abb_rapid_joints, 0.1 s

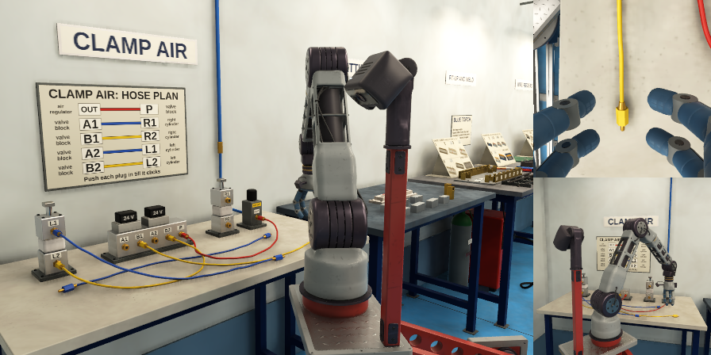R joints 92 21 112 -1 45 -51, 267 -497 108, -1 -2 -100, 76 -65 1, 41, tips 18 -28 146, 18 28 146, -18 28 147, -18 -28 146. Torso joints 386. Base. Camera 524 998 474, -7 -99 -15, -100 7 -1
MoveAbsJ [92.4,21.1,112.1,-1.1,45.3,-51.0], vmax, fine, tool0;
g_MoveTo 40.6;
Set_thumb [18.1,-28.3,146.4];
Set_index [18.4,28.2,146.3];
Set_middle [-18.4,28.0,146.6];
Set_ring [-18.4,-27.7,146.4];
Set_torso [386.2];
Set_base [0.0,0.0,0.0];

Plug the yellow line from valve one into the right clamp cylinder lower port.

MoveAbsJ [92.1,23.6,113.7,-1.5,41.0,-50.4], vmax, fine, tool0;
g_MoveTo 40.3;
Set_thumb [18.1,-29.1,146.4];
Set_index [18.4,28.0,146.2];
Set_middle [-18.4,27.7,146.5];
Set_ring [-18.4,-28.3,146.2];
